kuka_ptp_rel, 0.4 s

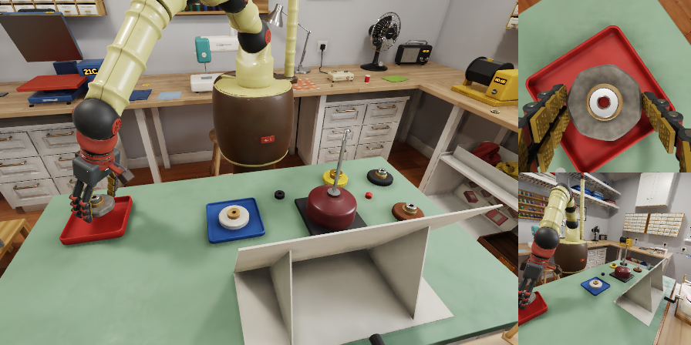R joints 44 49 23 59 -30 51 103, 493 -603 68, -24 -30 -92, -78 62 0, 82. Torso joints 255. Base. Camera 1150 -380 547, -77 28 -57, 33 94 0

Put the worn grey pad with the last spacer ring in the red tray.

PTP_REL {A1 0.56, A2 3.52, A3 -0.11, A4 -2.46, A5 -0.47, A6 -1.03, A7 0.15}
GRIP(73.1)
